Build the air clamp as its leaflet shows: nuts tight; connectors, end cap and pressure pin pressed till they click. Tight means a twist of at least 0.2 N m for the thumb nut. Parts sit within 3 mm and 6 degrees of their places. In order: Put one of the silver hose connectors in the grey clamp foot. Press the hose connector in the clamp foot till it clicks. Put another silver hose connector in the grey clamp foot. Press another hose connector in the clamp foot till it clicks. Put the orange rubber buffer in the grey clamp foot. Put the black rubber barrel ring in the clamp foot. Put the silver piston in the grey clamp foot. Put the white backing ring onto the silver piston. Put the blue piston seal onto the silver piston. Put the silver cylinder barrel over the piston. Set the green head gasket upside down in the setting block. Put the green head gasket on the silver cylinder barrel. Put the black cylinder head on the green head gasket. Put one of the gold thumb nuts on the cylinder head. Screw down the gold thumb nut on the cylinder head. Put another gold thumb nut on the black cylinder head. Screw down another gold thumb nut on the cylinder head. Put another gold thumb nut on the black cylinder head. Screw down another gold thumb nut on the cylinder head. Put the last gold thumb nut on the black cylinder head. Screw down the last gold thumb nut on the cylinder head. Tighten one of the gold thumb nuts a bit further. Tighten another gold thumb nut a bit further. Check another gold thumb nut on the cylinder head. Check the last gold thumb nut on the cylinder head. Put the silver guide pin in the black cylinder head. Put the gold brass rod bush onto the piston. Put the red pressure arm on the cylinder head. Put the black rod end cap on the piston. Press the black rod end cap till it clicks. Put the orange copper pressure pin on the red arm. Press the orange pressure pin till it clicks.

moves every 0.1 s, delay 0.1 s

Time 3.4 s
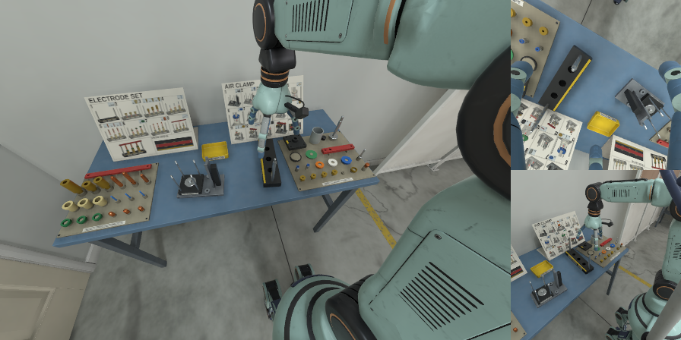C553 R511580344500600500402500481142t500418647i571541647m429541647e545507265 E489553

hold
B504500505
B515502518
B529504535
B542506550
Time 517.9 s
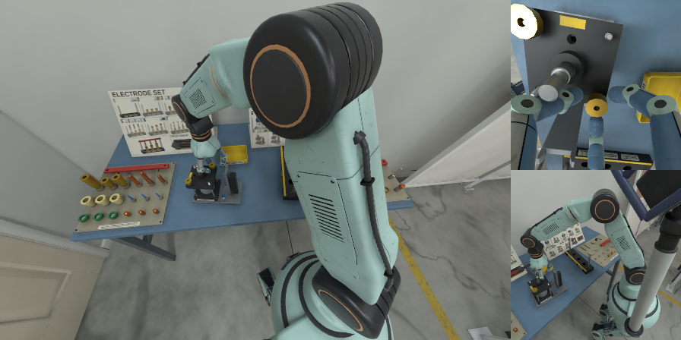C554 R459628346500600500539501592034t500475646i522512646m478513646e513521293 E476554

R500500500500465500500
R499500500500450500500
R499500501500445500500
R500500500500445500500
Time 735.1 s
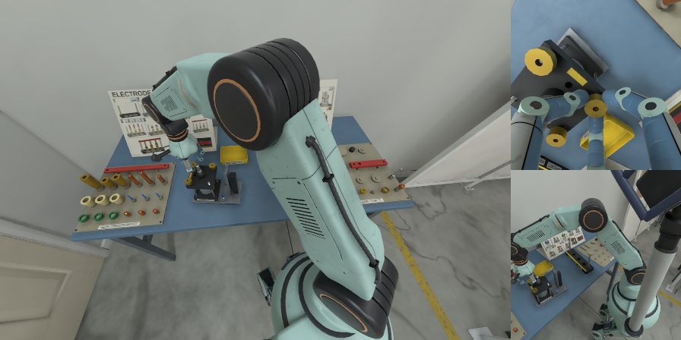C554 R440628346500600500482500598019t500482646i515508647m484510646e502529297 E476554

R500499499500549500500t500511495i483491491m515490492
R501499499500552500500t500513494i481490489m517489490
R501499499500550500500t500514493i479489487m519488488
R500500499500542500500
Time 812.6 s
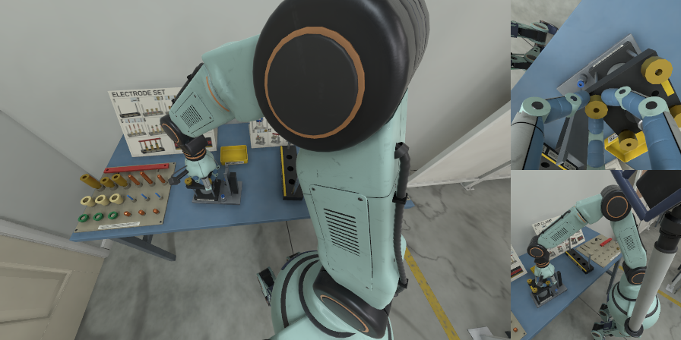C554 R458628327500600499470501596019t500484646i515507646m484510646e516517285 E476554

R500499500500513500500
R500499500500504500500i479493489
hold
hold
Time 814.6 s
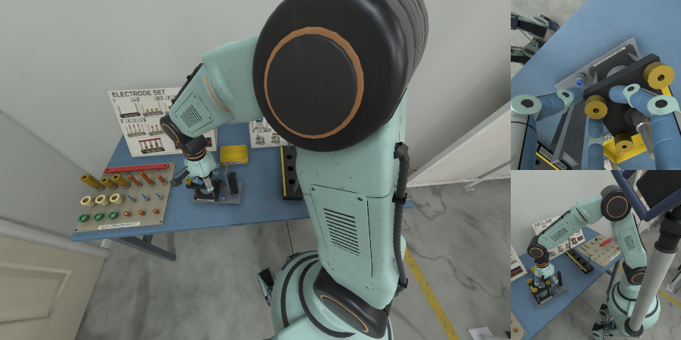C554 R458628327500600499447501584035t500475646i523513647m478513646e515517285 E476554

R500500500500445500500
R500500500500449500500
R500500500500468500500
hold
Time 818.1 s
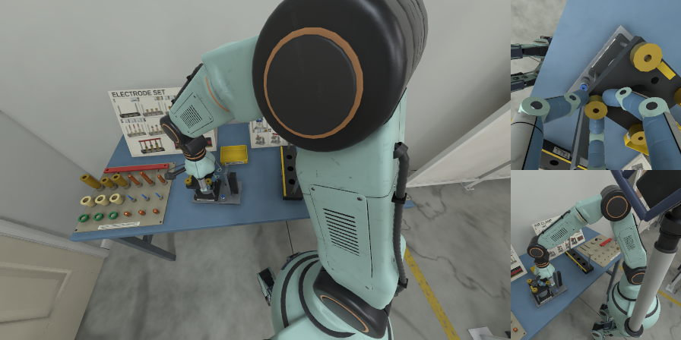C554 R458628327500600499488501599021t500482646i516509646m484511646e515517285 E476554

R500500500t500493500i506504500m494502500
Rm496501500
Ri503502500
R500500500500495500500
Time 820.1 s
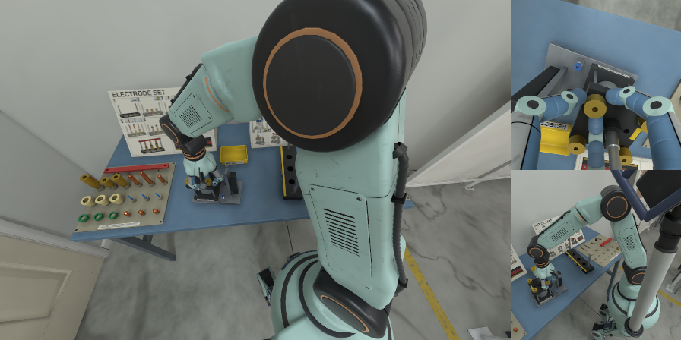C554 R458628328501600500402501520024t500480646i518510647m483510647e515517285 E476554

Rt500499500i496497500m501500500
Rt500501500i499500500m502499499
Rt500507497i492495495m510494495
Rt500512495i486492492m515491492
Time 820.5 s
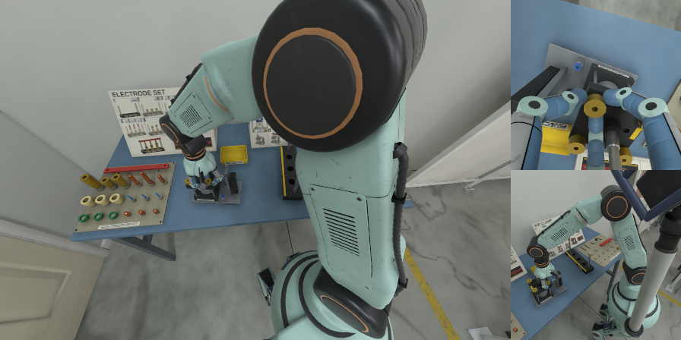C554 R458628328500600500402501520021t500481646i515509647m484509647e515517285 E476554

Rt500512495m515491492
hold
R500500500500503500500
R500500500500515500500
R500500500500529500500
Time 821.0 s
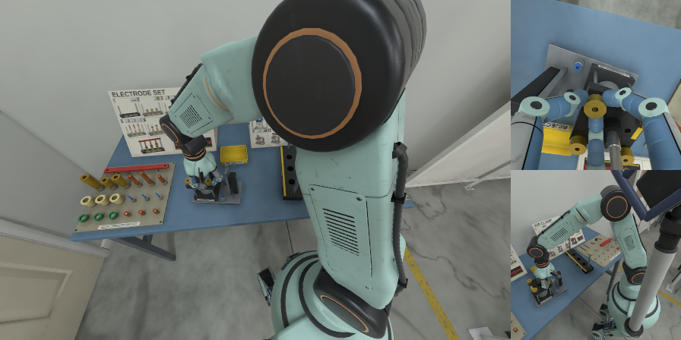C554 R458628328501600500404501529019t500482646i515508646m485509646e515517285 E476554

R500500500500541500500
R500500500500549500500t500511495i486492492m515490492
R500500499500552500500t500513494i484491491m517489490
R500501499500551500500t500514493i482490489m518488489
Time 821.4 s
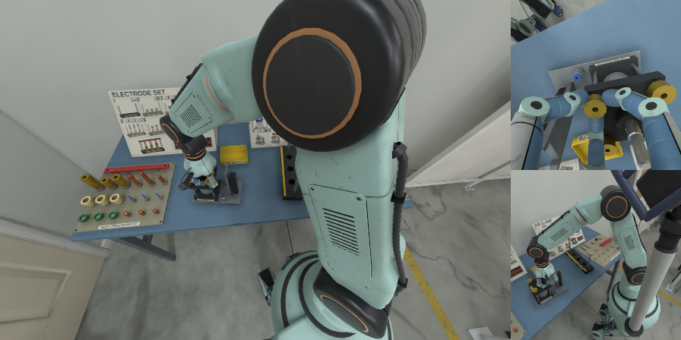C554 R458628328500600499437501578019t500482646i515508646m485509646e515517285 E476554

R500500499500541500500t500515493i481490489m519487488
R500500500500529500500
R500500500500515500500
Rt500512494i484491491m516488490
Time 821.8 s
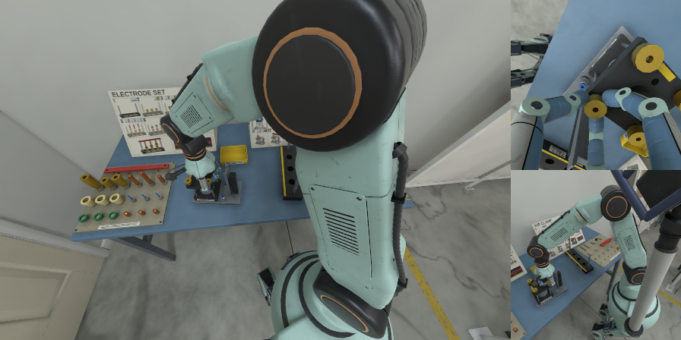C554 R458629328500600499487501599018t500483646i514508646m485509646e515517285 E476554

Rt500510495i487493492m513490492
Ri487493493
Rt500507497i490495495m510493495
R500500499t500502499i497498499m503498499
Rt500499500i501501500m499501500
Rt500497500i503501500m497501500
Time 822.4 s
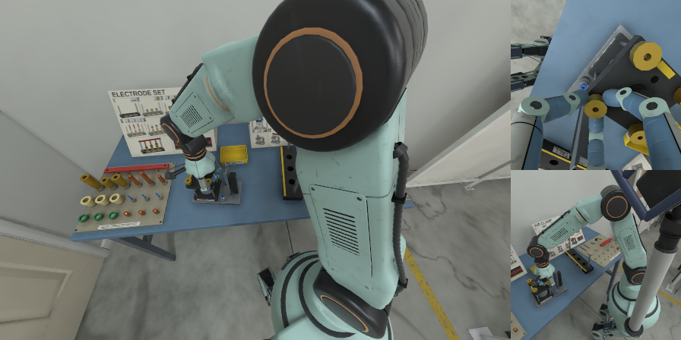C554 R458628328500600499488501599020t500482646i515509646m484510647e515517285 E476554

Rt500495500i505503500m495502500
Rt500493500i506503500m494503500
Rt500496500m496502500
Rt500498500
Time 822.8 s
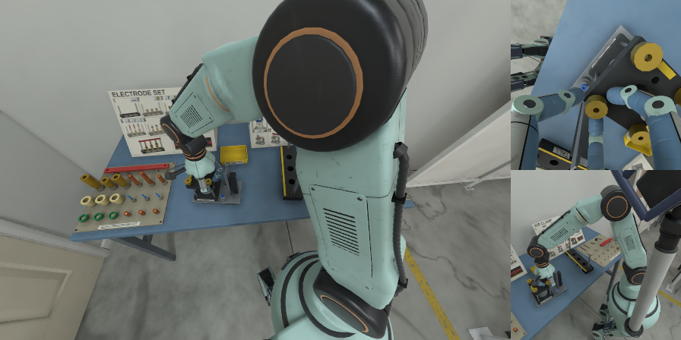C554 R458628327500600499488501599032t500475646i521512646m479513647e515517285 E476554

R500500500500495500500
R500500500500475500500
R500500500500455500500
R500500500500446500500
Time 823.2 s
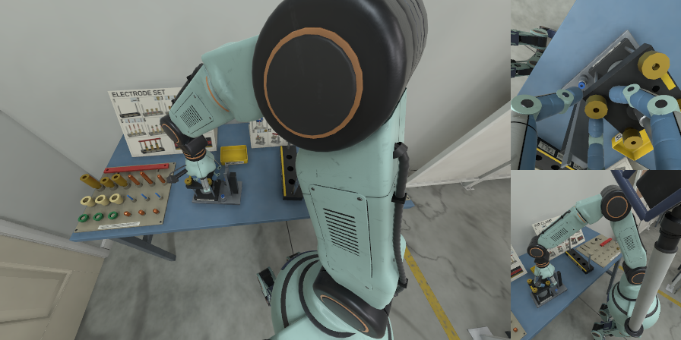C554 R458629327500600499454501589035t500475646i522513646m478513647e515517285 E476554

R500500500500445500500
R500500500500444500500
R500499500500450501500
R500499500500471500500
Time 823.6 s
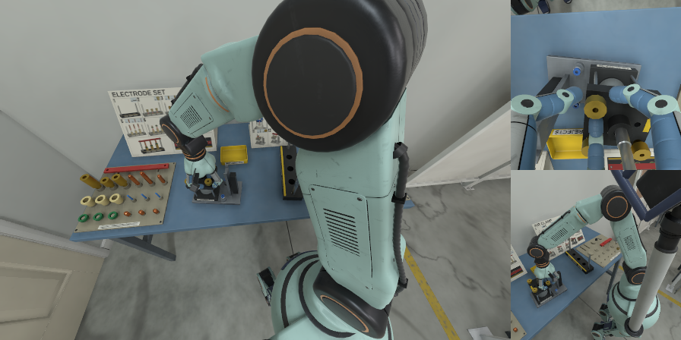C554 R458628327500600500407500536035t500475646i522513646m478513647e515517285 E476554

R500500500500490500500
hold
hold
Rt500504500i496498500m505497499
Rm505497499
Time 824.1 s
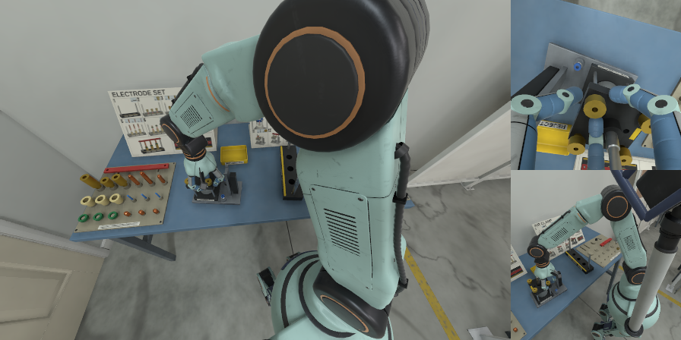C554 R458628327500600500402500519035t500475646i522513646m478513647e516517285 E476554

Rt500504500i496498500m504497500
Rt500504500i496498500m504498500
Rt500504500i496498500m504498500
Rt500504500i496498500m499500500
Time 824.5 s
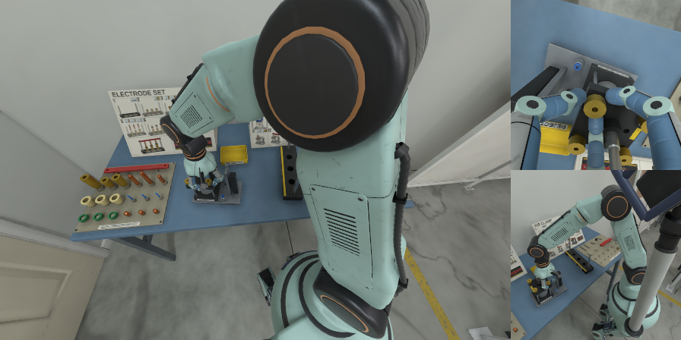C554 R458628327500600500402500519025t500480646i518510647m482510647e515516285 E476554

Rt500499500i496498500m499500500
Rt500503499i496498498m505497498
R500500500500503500500t500508497i491494495m512493495
R500500500500515500500i492495495
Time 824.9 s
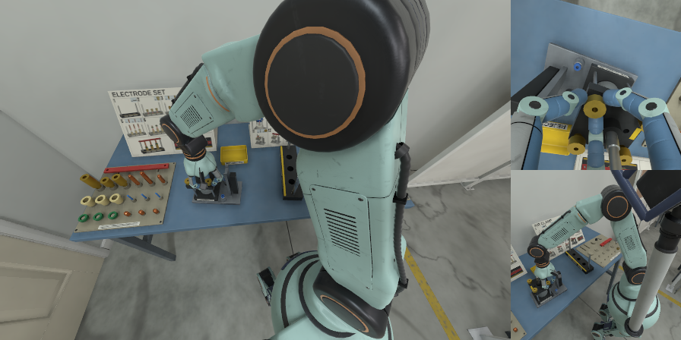C554 R458628327500600500402500520021t500481647i515509647m483510647e516516285 E476554

R500500500500530500500t500509496i490494495m512493494
R500500500500542500500t500510495i488494493m513491493
R500500500500549500500t500512494i485493492m515489491
R500500500500552500500t500513494i483492491m516488490
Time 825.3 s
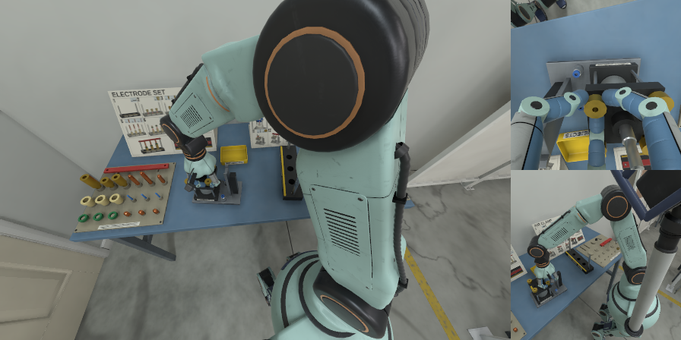C554 R458628328500600500423500564019t500482646i515508646m485510646e515517285 E476554

R500500500500551500500t500514493i481491489m518487489
R500500500500541500500m519486488
R500500500500529500500
R500500500500514500500t500515493i480491489
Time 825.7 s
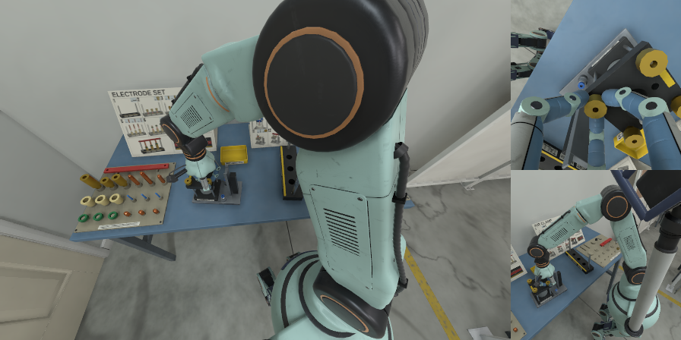C554 R458629328500600500485500599018t500483646i515508646m485510646e515517285 E476554

Rt500510496i486494493m512490493
hold
R499500500500500500500m512489493
Ri486495493
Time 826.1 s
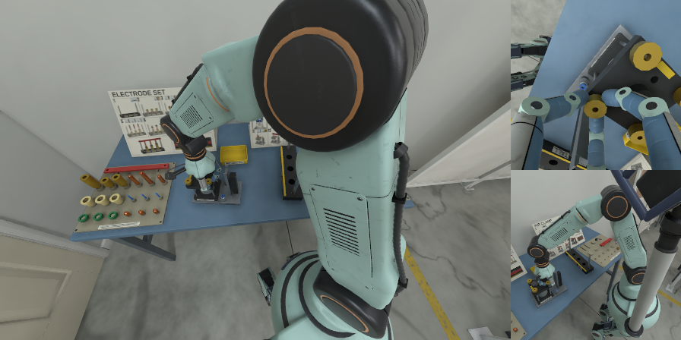C554 R458629328500600500488500599019t500482646i515508646m485510646e515517285 E476554

R500500499
Rt500511495i485494493m514489492
Rt500512494i485493492m515489491
Rt500507497i491496496m509494496
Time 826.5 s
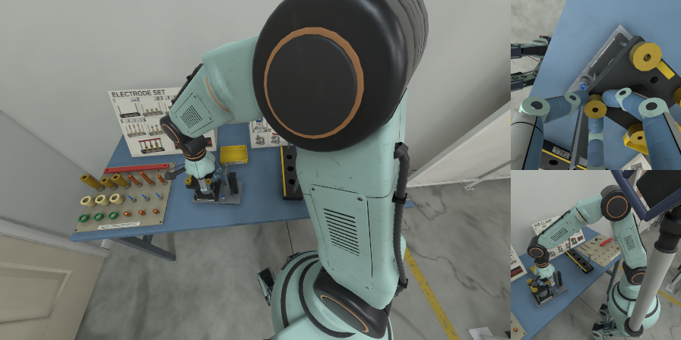C554 R458628328500600500488500599019t500482646i514509646m484509646e515517285 E476554

Rt500501500i499500500m501499500
Rt500498500i502501500m498501500
Rt500496500i503502500m497501500
Rt500493500i506503500m495502500
Ri506503500m495502499
Ri504502500
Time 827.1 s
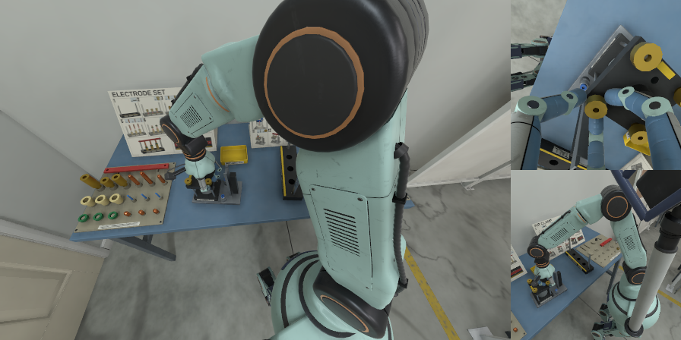C554 R458629328500600500488500599027t500478646i518511646m481511647e515517285 E476554

Rm498501500
R500500500500490500500
R500500500500468500500
R500500500500451500500
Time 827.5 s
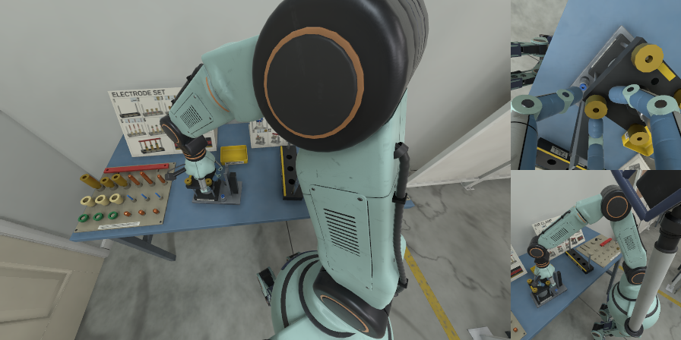C554 R458629328500600500476500597035t500475647i522513646m477513647e515517285 E476554

R500500500500445500500
R500500500500445500500
R500500500500445500500
R500500500500455500500
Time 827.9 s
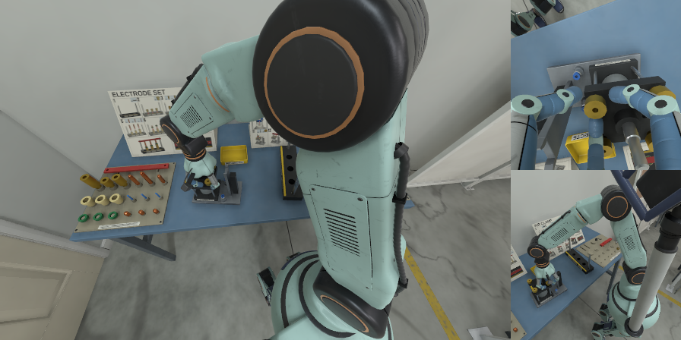C554 R458629327500600500418500557035t500475647i522513646m477513647e515517285 E476554

R500500500500477500500
hold
hold
Rt500505500i496498500m504497500
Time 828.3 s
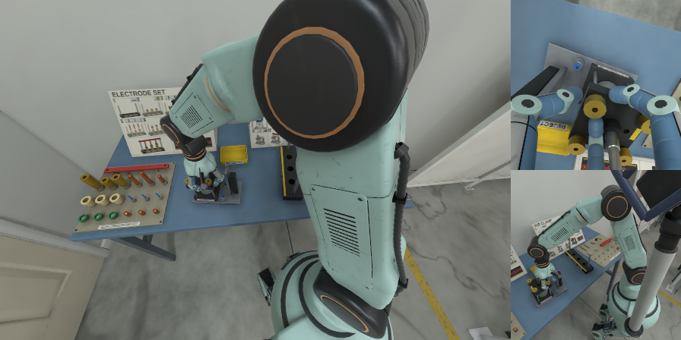C554 R458629327500600500402500519035t500475647i522513646m477513647e515517285 E476554

hold
Rt500505500i496498500m505497500
Rt500505500i496497500m505498500
Rt500505500i496497500m505498500
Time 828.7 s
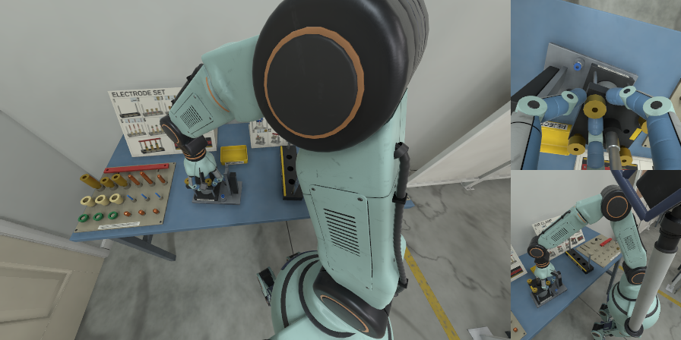C554 R458629327500600500402500520026t500480647i518511647m482510647e515517285 E476554

Rt500499500i496497500m505497500
R500500500t500499499i495498500m500500499
Rt500507497i493496497m508495496
R500500500500502500500t500515494i486493492m515491491
R500500500500513500500i485492491m517490491
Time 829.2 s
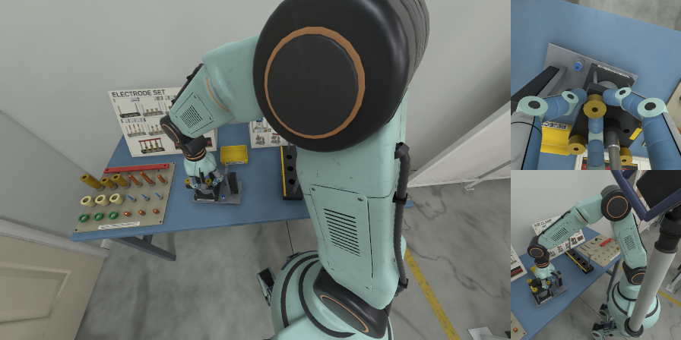C554 R458628327500600500402500520021t500480646i515508647m483510647e515517285 E476554

R500500500500526500500m516491492
R500499500500539500500t500512495i486493492m515490492
R500499500500548500500
R501499500500552500500t500513494i484492491m517488490
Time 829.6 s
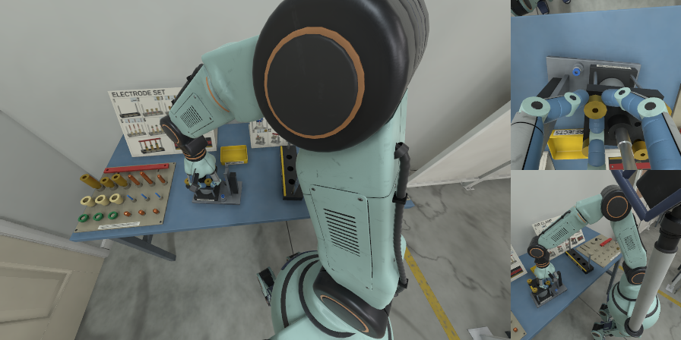C554 R458629327500600500415500553019t500482646i515508646m484510647e515517285 E476554

R501499500500551500500t500515493i482491489m519487488
R500499500500543500500t500516492i480490487m521486487
R500500500500531500500
R501500500500517500500t500514494i482492490m518487489
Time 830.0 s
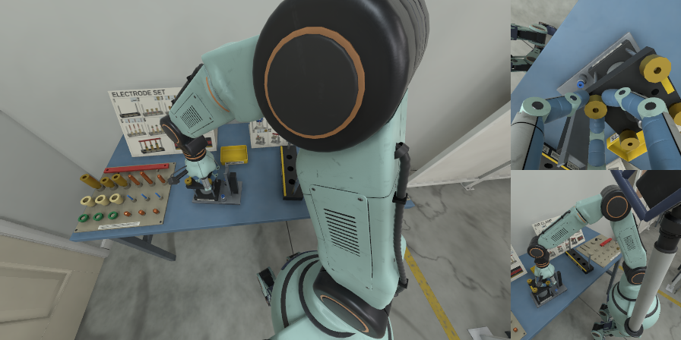C554 R458629327500600500478500598019t500483646i514508646m485511647e515517285 E476554

R501499500500506500500t500512495i485494492m515488491
Rt500514493i483493490m517487489
Rt500515493i480492489m519485488
Rt500511494i485494492m514489491
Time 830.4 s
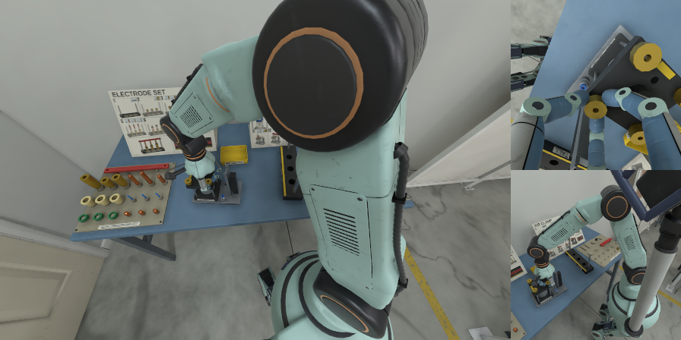C554 R458629328500600500488500599019t500483647i515508646m485510647e515517285 E476554

Rt500513494i483493491m516488490
Rt500509496i488495494m512492494
Rt500502499i497499499m503498499
R500500500t500499500i501501500m499501500
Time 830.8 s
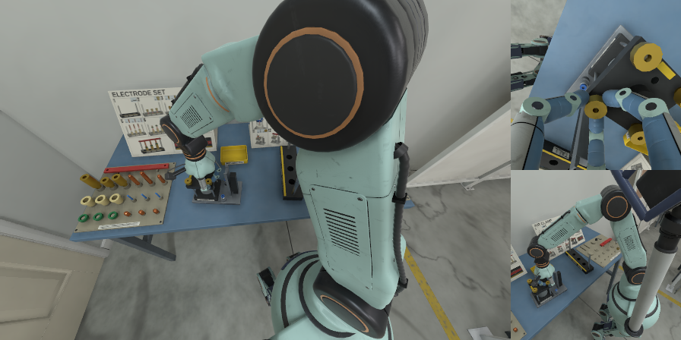C554 R458629328500600500488500599019t500483646i514509646m484510647e515517285 E476554

Rt500497500i503501500m497502500
Rt500494500i506503500m495503500
Rt500492500i507504500m494503500
Rt500495500i505503500m496501500
